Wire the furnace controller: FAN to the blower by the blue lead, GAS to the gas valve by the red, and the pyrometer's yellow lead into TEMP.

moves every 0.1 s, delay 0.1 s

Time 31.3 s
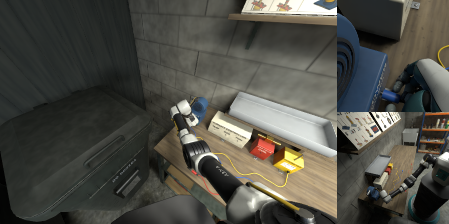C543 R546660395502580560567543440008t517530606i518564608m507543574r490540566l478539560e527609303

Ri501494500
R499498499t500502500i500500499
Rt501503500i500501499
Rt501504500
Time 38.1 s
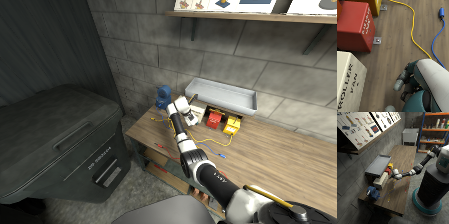C543 R541649387502580560567544440014t517526607i517568608m506543575r490541566l479539560e525615296

B469483482
B479488488
B490494494
hold
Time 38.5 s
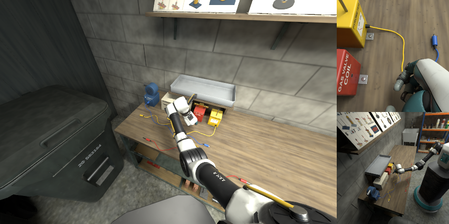C543 R540649389501580560567544440014t517526607i517568608m506543575r490541566l479539560e523614298

hold
hold
hold
hold
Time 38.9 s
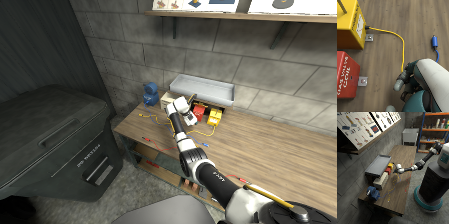C543 R541649388502580560567543440014t517526607i517568608m506543575r490541566l479539560e524614296

hold
hold
hold
hold
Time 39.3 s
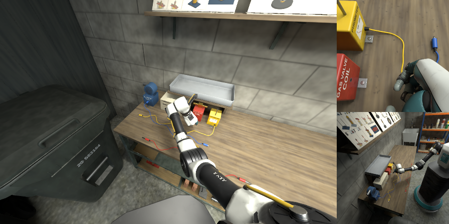C543 R541649388502580560567543440014t517526607i517568608m506543575r490541566l479539560e524614297

hold
R502495493498498499500
R504492488496495498500
R506491486493491496500
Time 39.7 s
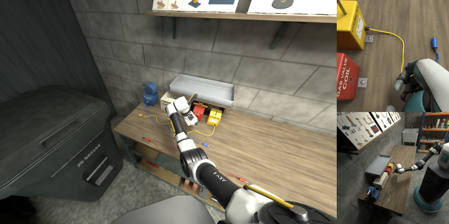C543 R541649387502581559568543440014t517526607i517568608m506543575r490541566l479539560e524615296

R506492487491488495500
R506493487489487494500
R505494488488486494500
R505494489488486493500
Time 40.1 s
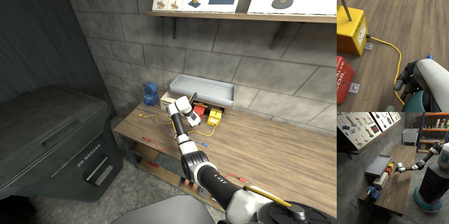C543 R544646382498587549579531447014t517526607i517568608m506543575r490541566l479539560e526617295

R505494490489486493500
R505495490488486494500
R505496490488486494500
R505497491488486493500
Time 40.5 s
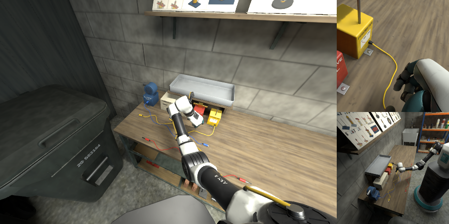C543 R546645378498595533591515461014t517526607i517568608m506543575r490541566l479539560e526617294

R505498491489486493500
R505497491489486494500
R504497491488486494500
R504498491488486494500
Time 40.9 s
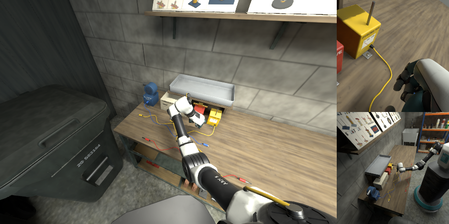C543 R548645374502599516598502479014t517526607i517568608m506543575r490541566l479539560e527618293

R503499491488486494500
R504499492489486494500
R504499493489485493500
R504499492489486493500
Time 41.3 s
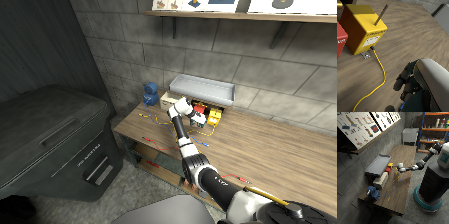C543 R550645370508600500600492500014t517526607i517568608m506543575r490541566l479539560e527619292

R503499491488486494500
R503500491488486494500
R503500491489486494500
R503500491489486494500
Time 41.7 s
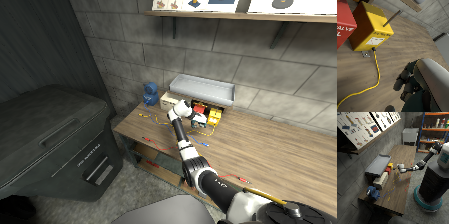C543 R552645367519597485596485522014t517526607i517568608m506543575r490541566l479539560e527621290

R503501490488486494500
R503501490488486494500
R503501490489486493500
R503502491489486493500
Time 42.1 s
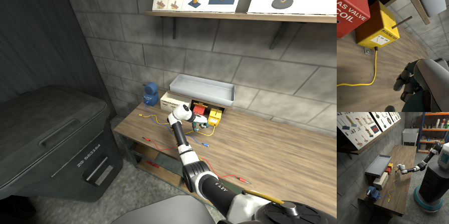C543 R554646363531592474588483544014t517526607i517568608m506543575r490541566l479539560e527623286

R504502490489486494500
R504503490489486494500
R504503489488485494500
R505503489488485494500
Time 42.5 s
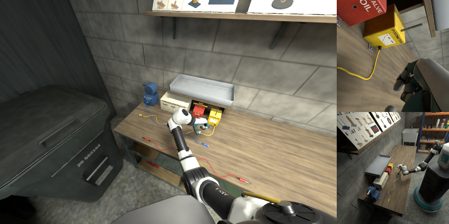C543 R556647360544583468576484564014t517526607i517568608m506543575r490541566l479539560e527627281

R505504488489486494500
R505505487489486494500
R505506487489486494500
R505507487489487494500
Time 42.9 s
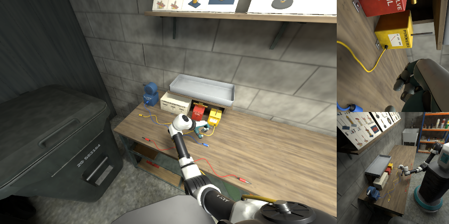C543 R558649355558573465559491580014t517526607i517568608m506543575r490541566l479539560e528630274

R505508487490489494500
R506512487494493496500
R507515486498497499500
R505510490
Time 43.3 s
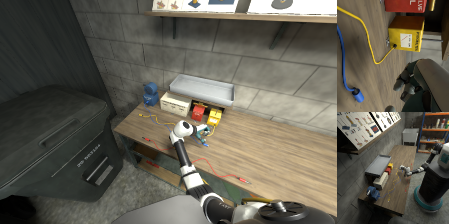C543 R561653350569564466546499589014t517526607i517568608m506543575r490541566l479539560e530633267

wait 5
R500499499
hold
hold
hold
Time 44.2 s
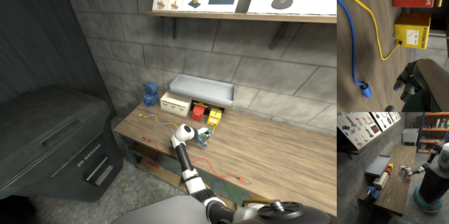C543 R562656348569564466545499589014t517526607i517568608m506543575r490541566l479539560e531634264

R501510501
R502522502500499499500
R501526501499499499500
R500522500
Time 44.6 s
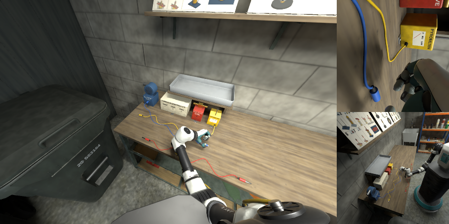C543 R563663349570563466544499590014t517526607i517568608m506543575r490541566l479539560e532634264

R500516500
R500510500
R499504499
hold
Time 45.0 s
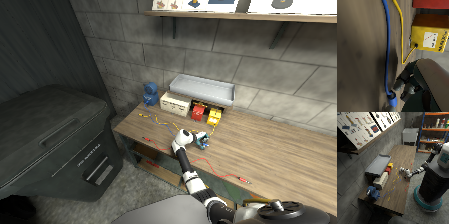C543 R563669349570563466544499590014t517526607i517568608m506543575r490541566l479539560e532634264

R499499499
Rt500505500i500495500
hold
Rt501504500i501495500
Ri501495500
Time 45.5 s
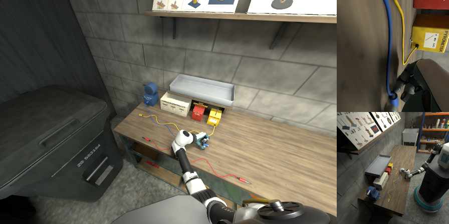C543 R563669349570563466544499590009t517530607i517565608m506543575r490541566l479539560e532635265

Ri501495500
Rt500502500i500495500
Rt500503500i500495500
Rt500503500i500495500
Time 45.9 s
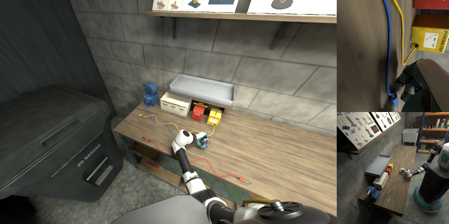C543 R563669349570563466544499590005t517532607i518560608m506543575r490541566l479539560e532635265

Rt501501499i501498499m500500499
Rt501504497i501494496m500500497r500500498l500500498
Rt501509495i502491494r500500497l501500497
Rt501510495i502490494m500500497r500500497
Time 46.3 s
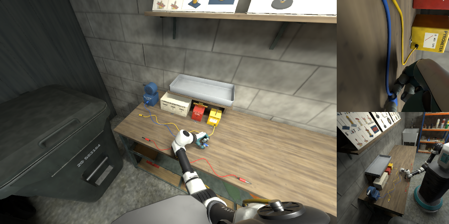C543 R563669349570563466544499590003t517533606i518558608m506543573r490541566l479539559e532635265

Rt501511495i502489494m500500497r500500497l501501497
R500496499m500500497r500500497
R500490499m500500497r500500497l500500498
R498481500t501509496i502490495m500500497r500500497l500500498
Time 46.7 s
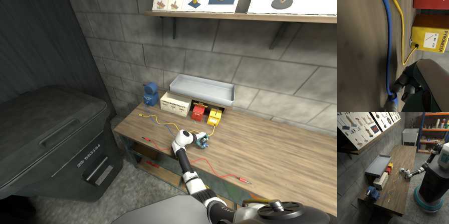C543 R563669349569563466544500590002t517533606i518558608m506543569r490541561l479540555e532635264

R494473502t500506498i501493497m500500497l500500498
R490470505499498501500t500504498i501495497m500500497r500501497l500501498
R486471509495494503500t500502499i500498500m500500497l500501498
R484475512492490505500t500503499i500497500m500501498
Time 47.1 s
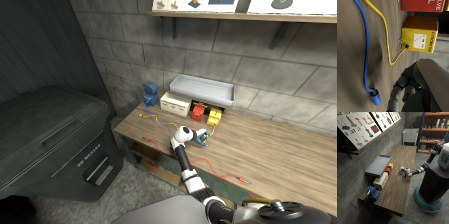C543 R561660350570564466543500590000t518539604i519552605m506543565r490541558l479540553e531634266

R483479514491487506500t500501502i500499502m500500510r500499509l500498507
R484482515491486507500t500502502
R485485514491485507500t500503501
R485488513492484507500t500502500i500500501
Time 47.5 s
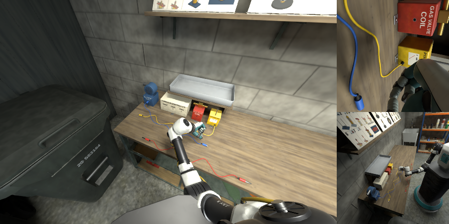C543 R555652356569566470527514595000t517539606i519552607m506543572r490540564l479539558e527632271

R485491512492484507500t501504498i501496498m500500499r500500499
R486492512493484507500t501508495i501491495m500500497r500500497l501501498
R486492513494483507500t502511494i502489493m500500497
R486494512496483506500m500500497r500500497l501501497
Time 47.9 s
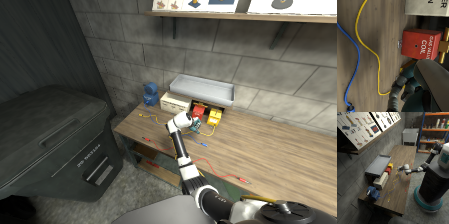C543 R549649362569569478503527596000t518541606i521551608m506543573r490540565l479539559e525629275

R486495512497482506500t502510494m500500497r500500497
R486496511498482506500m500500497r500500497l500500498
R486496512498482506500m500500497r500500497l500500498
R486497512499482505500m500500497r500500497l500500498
